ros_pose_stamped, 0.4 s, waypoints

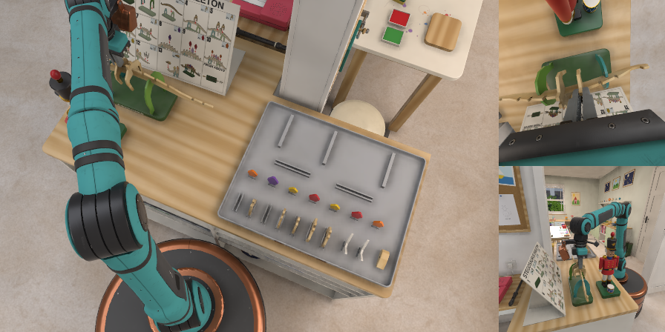R 608 418 191, 0 0 -100, -2 100 0, 5. Base. Camera 135 -189 1146, 32 13 -94, 39 -92 1
pose: {position: {x: 0.6083, y: 0.4176, z: 0.1912}, orientation: {x: -0.009, y: 1.000, z: 0.000, w: 0.000}}
gripper: {position: 0.0054}
base: {forward: 0.0000, left: 0.0000, turn_left: 0.000}

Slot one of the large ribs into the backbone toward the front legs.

pose: {position: {x: 0.6084, y: 0.4174, z: 0.1853}, orientation: {x: -0.009, y: 1.000, z: 0.000, w: 0.000}}
gripper: {position: 0.0004}
